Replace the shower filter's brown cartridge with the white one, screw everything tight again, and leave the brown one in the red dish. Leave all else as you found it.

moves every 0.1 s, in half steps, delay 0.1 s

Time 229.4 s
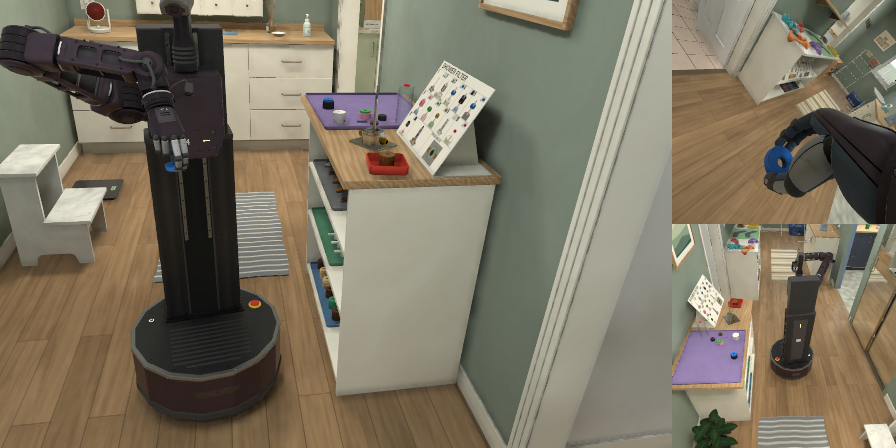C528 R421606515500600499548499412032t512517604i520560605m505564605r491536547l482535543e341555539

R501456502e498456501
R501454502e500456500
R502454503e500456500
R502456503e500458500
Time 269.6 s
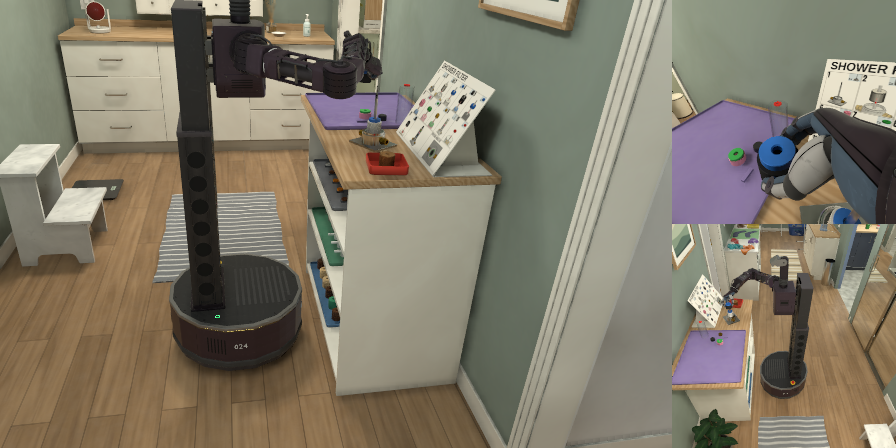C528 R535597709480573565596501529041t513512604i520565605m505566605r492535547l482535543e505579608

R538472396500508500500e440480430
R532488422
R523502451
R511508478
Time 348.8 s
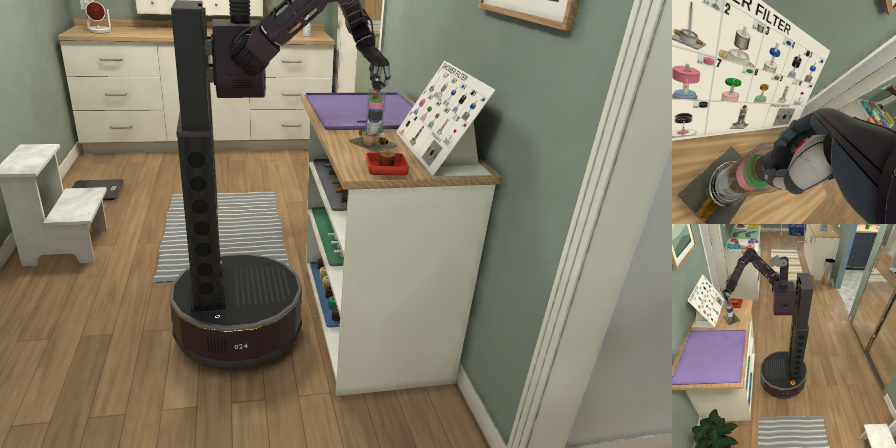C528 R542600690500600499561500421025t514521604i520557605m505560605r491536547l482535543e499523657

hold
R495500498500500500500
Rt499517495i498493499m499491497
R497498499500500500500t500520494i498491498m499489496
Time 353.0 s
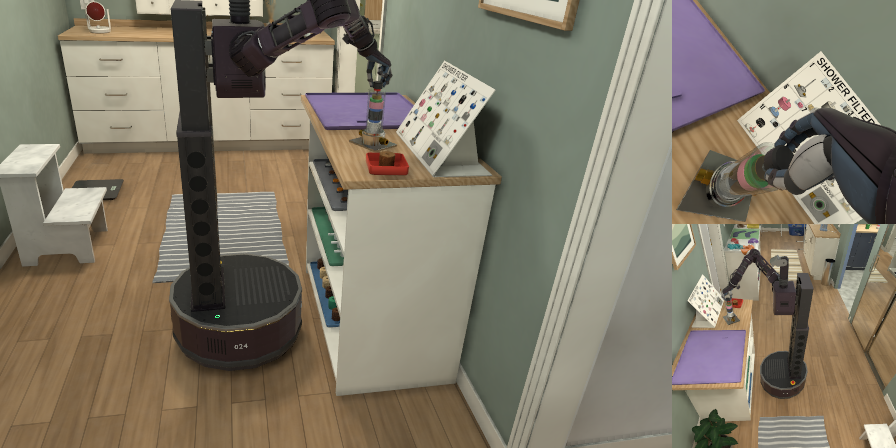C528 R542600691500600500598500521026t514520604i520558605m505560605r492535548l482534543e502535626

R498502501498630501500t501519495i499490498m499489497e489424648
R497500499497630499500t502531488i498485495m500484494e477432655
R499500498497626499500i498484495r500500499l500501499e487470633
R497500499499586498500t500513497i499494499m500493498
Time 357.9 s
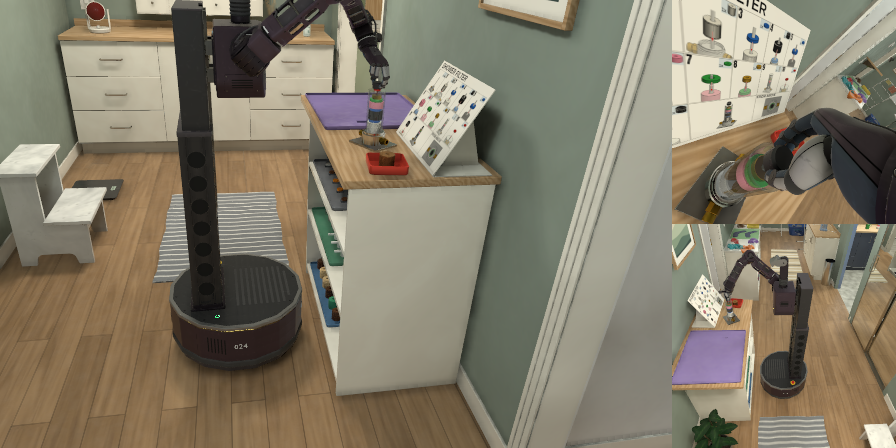C528 R542601690500600499558499419027t513520605i521558606m506560605r492536547l482535543e500524657

R497500502500402500500t500495500i500505500m500505500
R494498501500378500500t499492500i500508500m500508500r500499504l500500501
R494498501503370501500t499493500i500506500m500505500r500499503l501498503e510550354
R497498502503368501500t500496500m500502500r500498506l500498505e519588338
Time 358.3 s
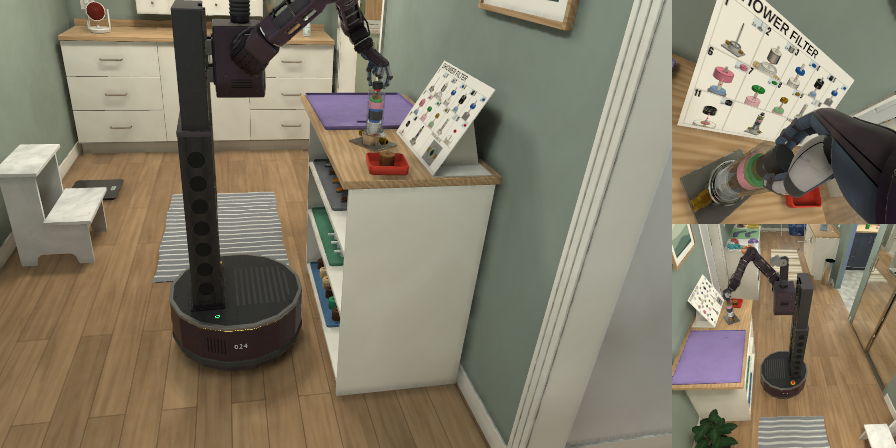C528 R542601691500600499598500481041t512513605i521566605m506567605r492535549l482535544e499526638

R501500497502374499500t500499500i499501500m500499500r500500503l500499502
R499498498501384497500r499501503l500500501
R497496502502392499500t500501500r500500502l500500501
R497496504502398499500e501566444
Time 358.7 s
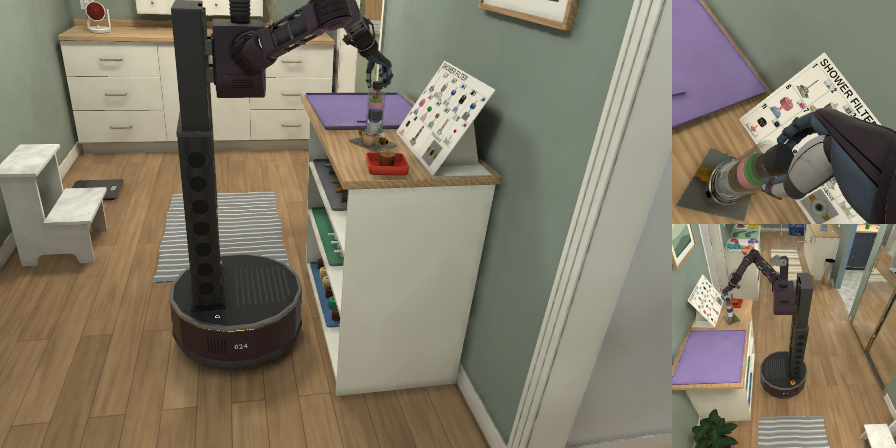C528 R542601692500600499581500559042t512512605i520567605m506566605r491535553l482533547e500540616

R501498502502400499500e515588457
R502500499503400501500r500499501l500500501e526596476
R501500497501396502500l501500501
R500500500501388502500t500501500i500499500m500498500r500499501l501500502
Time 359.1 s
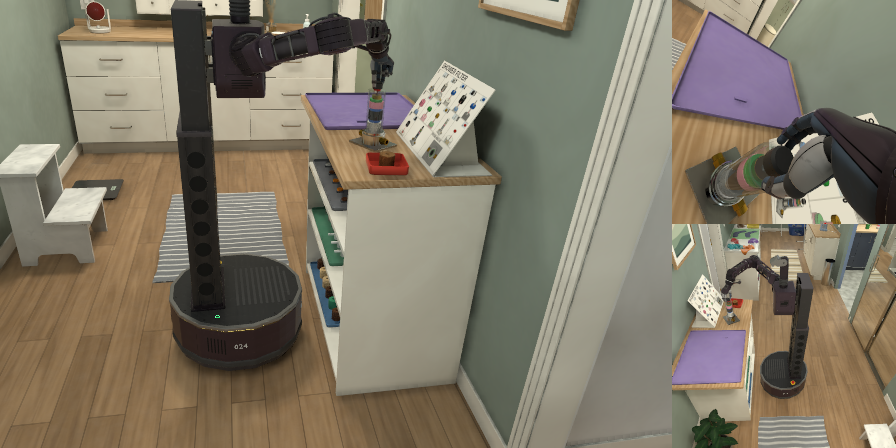C528 R541601692500600500525500597042t512512605i520567605m506566605r492534555l482533549e504556612

R499500503502380499500t500505500i500495500m500495500r500500501
R499500503502376499500t500506500i500494500m500494500l500500501e545514576
R498500501502402499500t500502500i500498500m500499500e529482568
R499498503500450500500t501518496i499492498m499491497r500500499l500500499
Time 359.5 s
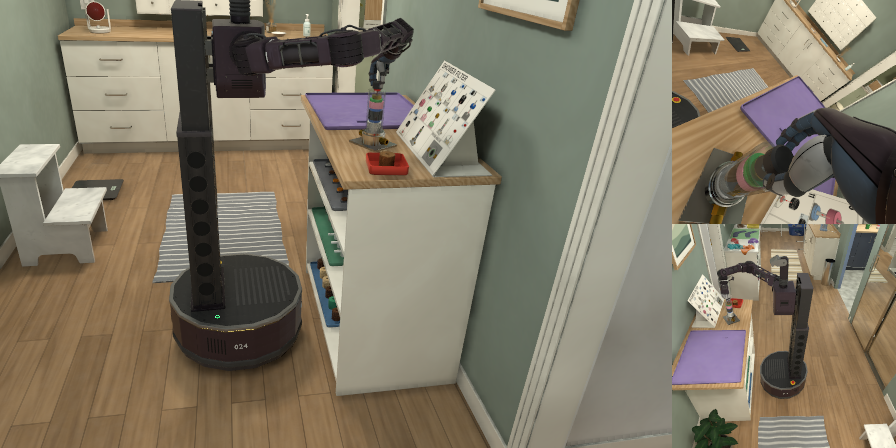C528 R541601693500600502449499586032t513517605i520562605m506561605r492534556l482533550e512560624

Rt500504500i500495500m500496500r499500500l500499500
R497498499498502501500t500504499i500498499m500498499r499500500l501500500
R497498502500534500500t502526491i499488497m500489496r500500499l500500499e486486476
R497500502497580499500t506544476i498478492m499479490r500500497l501500498
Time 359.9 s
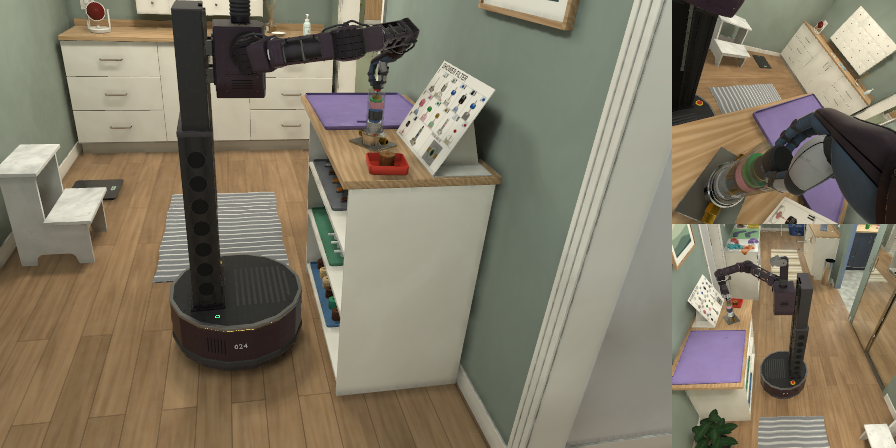C528 R541601693499600501450499587027t512519604i520559605m505559604r491534555l482533550e512558624

R496498500499612498500t508548470i497475490m499476488
R497498502499620498500i497474490m499475488l501500498e449450441
R497498504502612499500t506542476i497477491m500477489r500500498l501500498
R498498505502602499500t502537481i502479493m502481492r500500498l500500498e459424493
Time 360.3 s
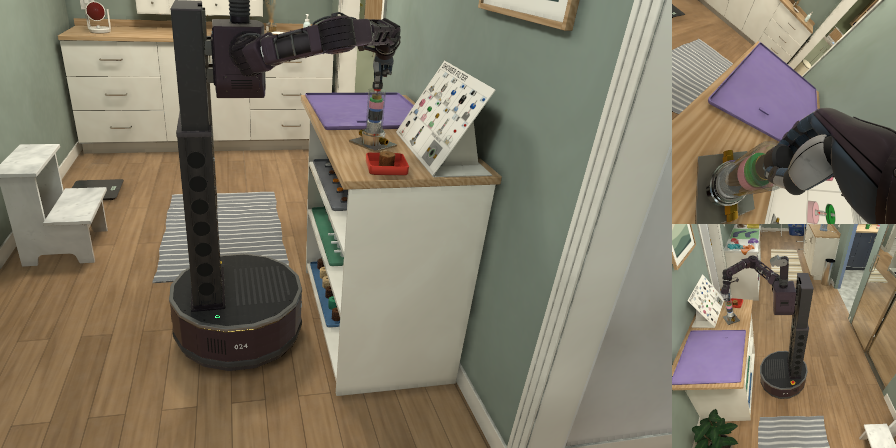C528 R542601692501600500525500597023t517522604i514559605m503557604r491534552l483533547e503549613

R497496504502592499500t498532486i504481495m501485494r500500498l500500498
R495498503500588500500t497527490i501486497m498487496r500500498l500500498e478434526
R497498504498588501500t498518494i499491498m500491497r500500498e498472524
R499498503498592501500t499513497i499495499m501493498r500501498l500501498e513494527
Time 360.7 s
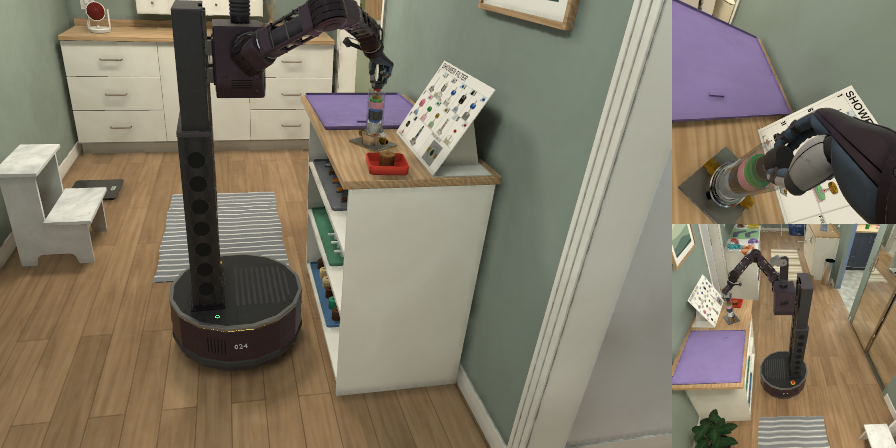C528 R542601692500600500577500564024t511521604i520557605m504559605r492533550l482533545e498537616

R501498502499602498500t501509498i500497499m501494498r500501498
R501498502499616498500t502507499i500498500m500495499
R499498503499626498500t502505499i499499500m500496499r500501499l500501500e513448614
R498500501498630501500t501507498i499498499m500494498e497436639
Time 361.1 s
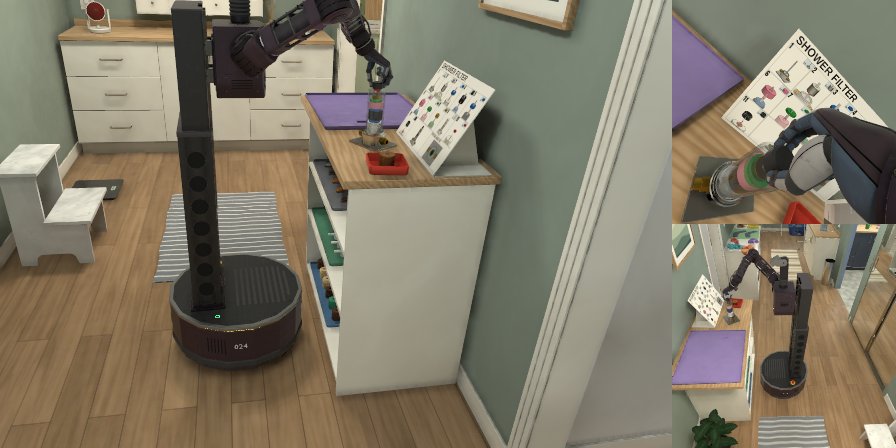C528 R542601691500600500600500492026t512520604i521558605m505560605r492534548l482534543e502531631

R498500501498630501500t502512497i499495498m500492497r500501500e481434655
R500498500497630499500t502515496i499493498m499491497e483460645
R498498501499598498500t500507499i499497500m500496499
Rt500499500i500501500m500501500
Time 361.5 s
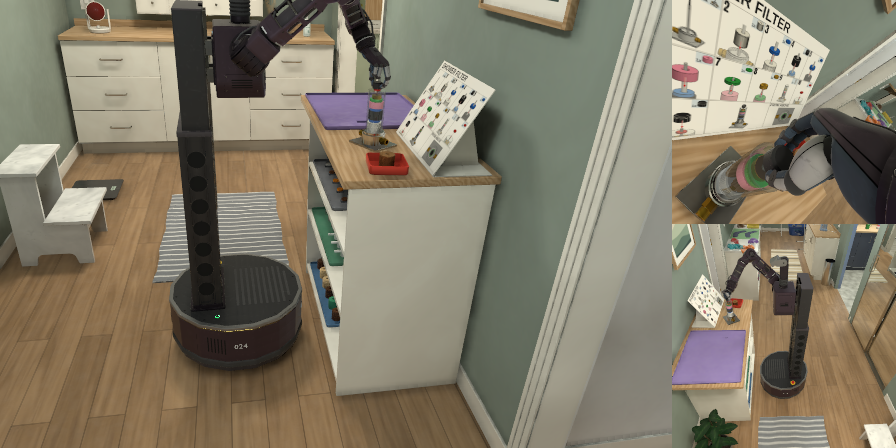C528 R542601690500600499562499421026t512521604i520558605m505560605r492535548l482534544e499523657

R498498501500480500500t500497500i500503500m500503500
R497498502500420500500t500495500i500505500m500505500e490488441
R497498502500384500500t500493500i500508500m500507500r500500502l500500501
R494500501501370502500t500493500i500506500m500504500r500499504e508532363
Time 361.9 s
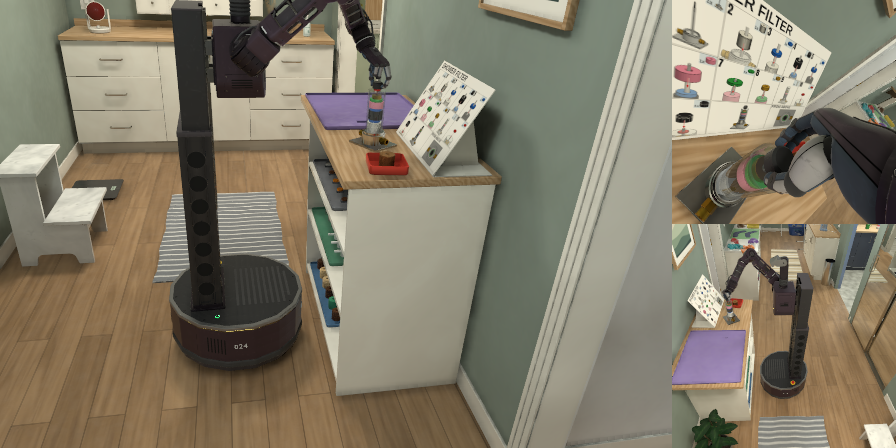C528 R542601691500600499587499451035t512516604i520563605m506564605r492535549l482534544e498522648

R494500501501368502500t500496500r500499503l500499504e521580337
R497500499502370499500
R499498498503378498500t500501500r500500502l500500503
R497496502502388499500l500500501
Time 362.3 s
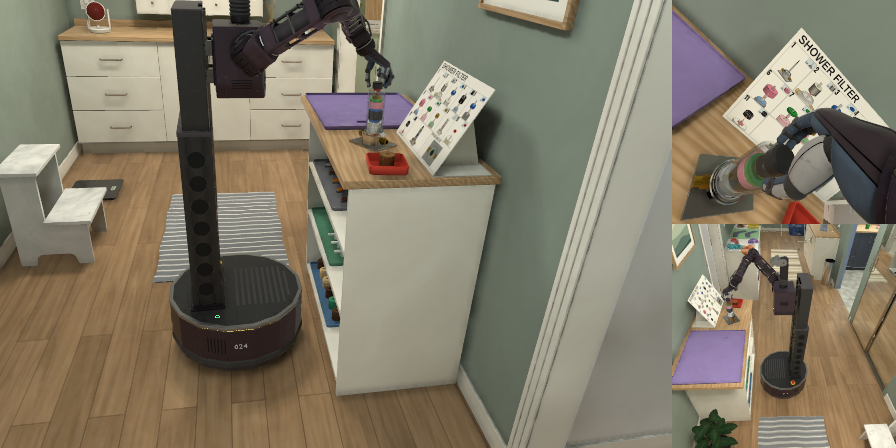C528 R542601691500600499593500536042t512512604i520566605m505566605r492534552l482534548e500536621

R497496502502396499500l500500501e499562436
R499498503502398499500r500500502l500500501e513586449
R502500499502400499500e522596465
R501502497502396499500r500500502l501499502
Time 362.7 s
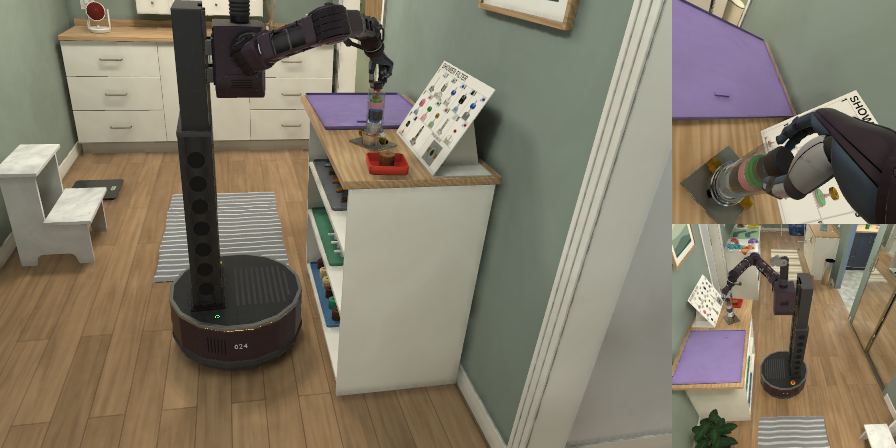C528 R542601692501600499548500588041t512513604i520567605m505566605r492534554l481534549e502551611

R499500498503390501500
R498498501503382501500t500505500i500495500m500495500
R499498503502374499500e545526569
R499500503502386499500t500511500i500489500m500489500e539494579
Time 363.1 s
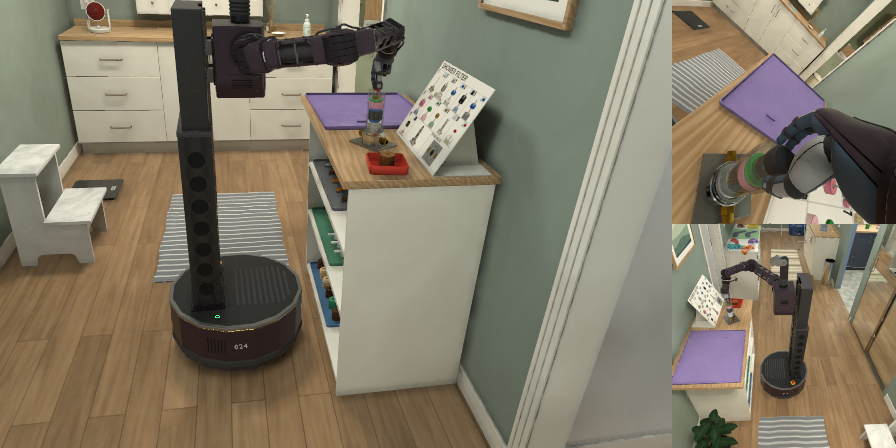C528 R541601692500600501471499596035t512516604i520563605m505563605r492534555l482533550e510561619

R499498503500432500500t501509499i499496500m500496499l500500499
Rt502524492i498489497m499489496r500500498l500500498e505482522
Rt505542479i497481493m499481491
R497498502499518498500t506546471i497476490m499477488r500500497l501500498
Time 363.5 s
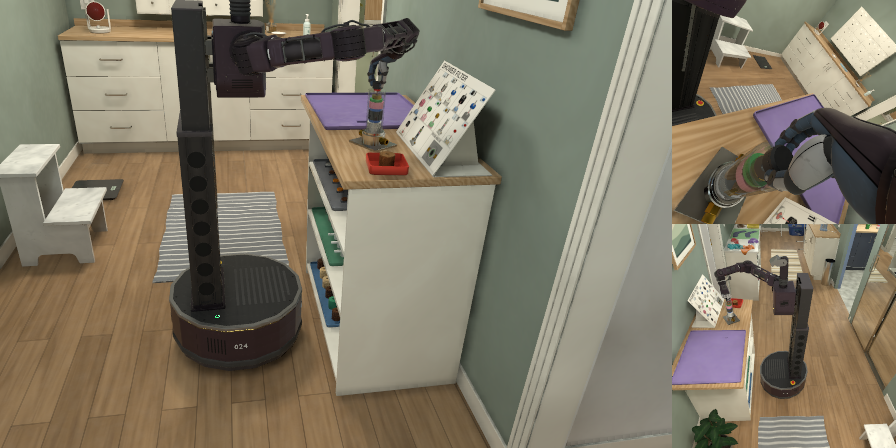C528 R541601692500600501444499583025t513522604i520559605m505559605r492534554l482533549e512558625

R497498504499562498500t506543474i498477491m499477489l501500498
R496498505499602498500t505542475i498476491m499476489r500500498e457472432
R497498506500620500500t502536481i498480493m502480492r500500498l500500498
R499498507500618500500t498529487i496485495m505484494r500500498l500500498e452438458
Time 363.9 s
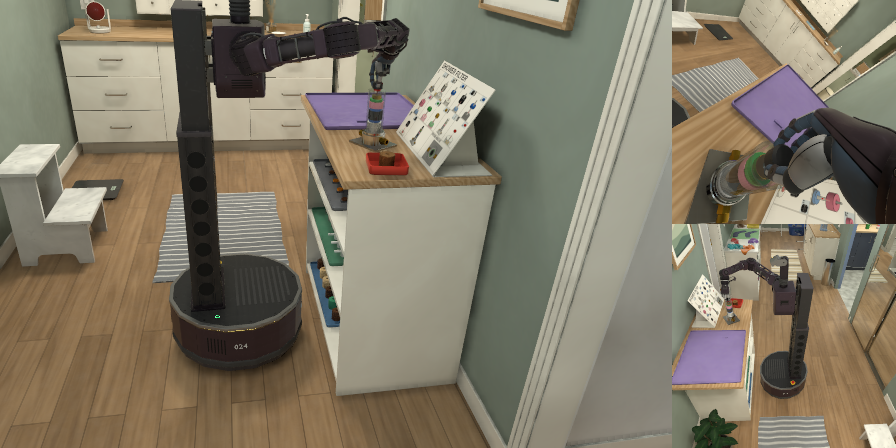C528 R541601692501600500499500600022t515523604i523556604m507559605r492534552l483533547e506553615

R498498505502606499500t498523492i496491498m498488496r500500498
R498498505502594499500t497515496i498495499m498492498r500500498l500500498
R499498503503588501500t498511497i499497500m500494499r500500498
R501498502501588502500t499509498i499500500m501495499r500500498l500501498e489458525
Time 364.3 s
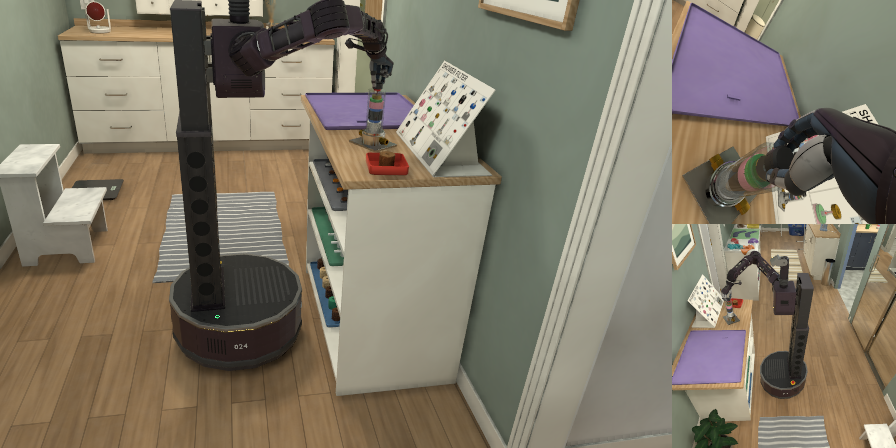C528 R541601692501600500562499579024t511521604i521556605m505560605r492534549l482533544e499539615

R501498502500590500500t500506499i499501500m501496499r499501498l500501499e508490523
R502500503500598500500t500505499m500494498r499501499
R501500502500612500500t501510498i499496499m500492498l500501500
R500500504500622500500t502517495i498492498m499489496r500501500e515454601
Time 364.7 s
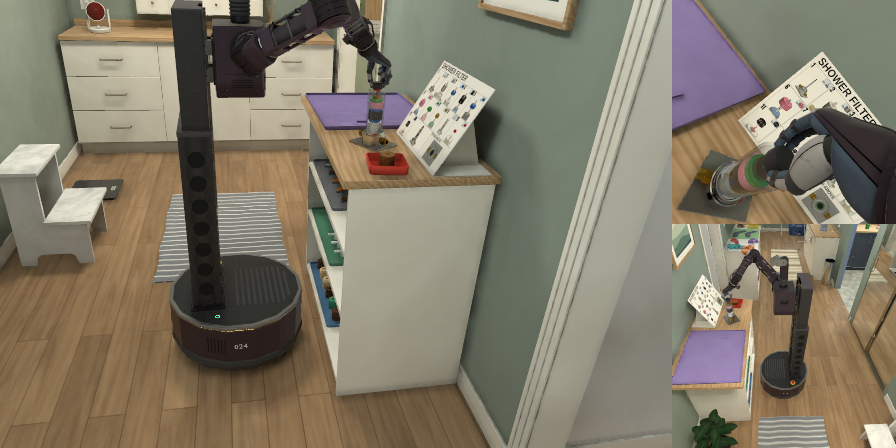C528 R542601692500600500598500522026t511521604i520558605m506560605r491535548l482534543e501535624

R499500503499626498500t503525491i498488497m499485495e504442626
R500500500497628499500t503527490i498488496e488436647
R500500500498632501500t503527490i498487497m500484495r500501499e482450648
R500498500500616500500i498488497m500485495
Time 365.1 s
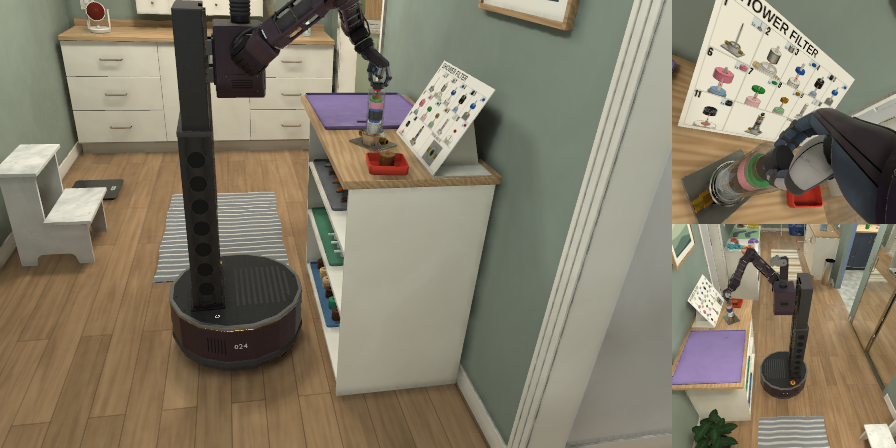C528 R542601691500600499579499439024t512522604i520557605m505559605r492535548l482534543e500524650

R497498499499570498500t502525491i498489497m499486495l500501499
R497500499500526500500t502521493i498491497m499488496
R496500500500504500500t502515496i499494498m499491497
Rt501511497i499496499m500493498
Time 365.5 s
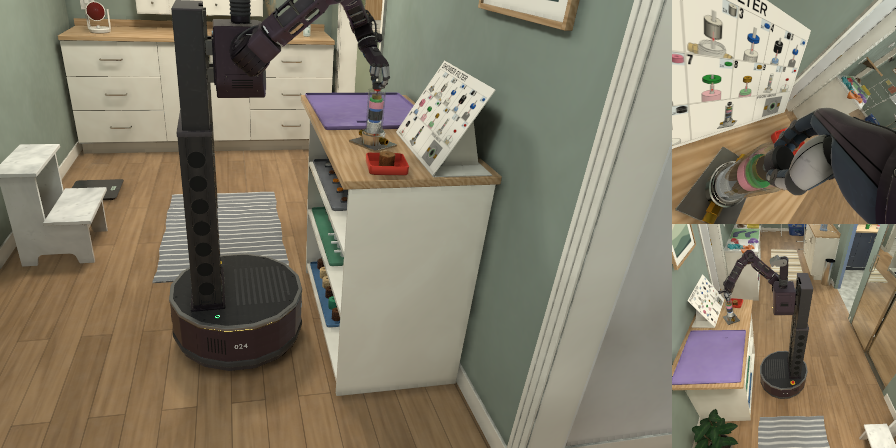C528 R542601690500600499556499417025t512521604i520557605m505560605r492536547l482535543e500524658

Rt500509498i499497499m500494498
Rt500504499i500498499m500497499
R497500499500494500500t499500500i499500500m500501500
R497500499500460500500t500498500i500502500m500502500e491490471
R497498499501412502500t499496500i500504500m500504500
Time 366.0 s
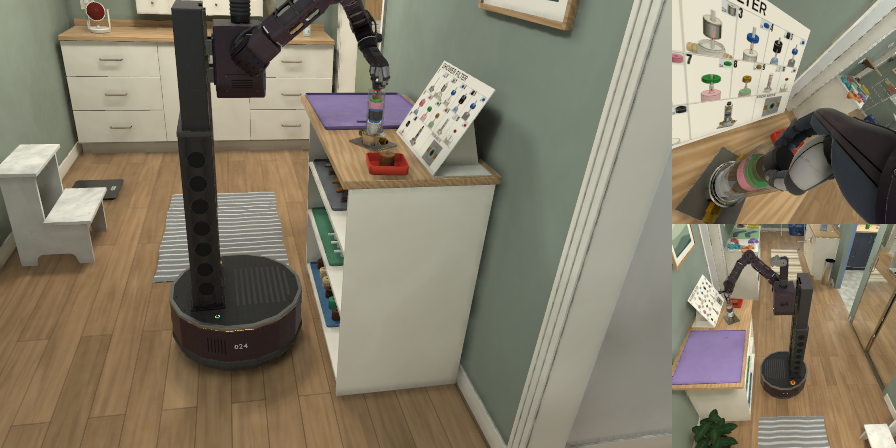C528 R542601690500600498563499422028t512519604i520559605m505561605r492536547l482535542e500524656

R496498500501380502500t500491500i500509500m500508500r500500501l500499501
R494498501503370501500t500492500i500506500m500505500r500498505l500498504e507534361
R495498503502366499500m500502500r500499504l500499503e517576342
R497498502502368499500t500499500r500499503l501499505
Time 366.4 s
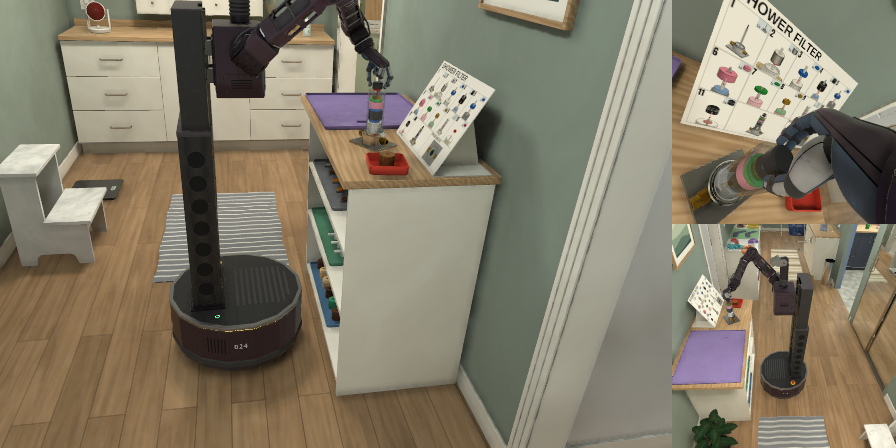C528 R542601691500600499599500484042t512512604i520566605m505567605r492535549l481534545e501529632

R500498500502376499500t500501500r500498503
R497498504503388498500r500498503l501499503
R497496504503396498500l500499502
R499496503503398496500r500500502l500500501e512582452
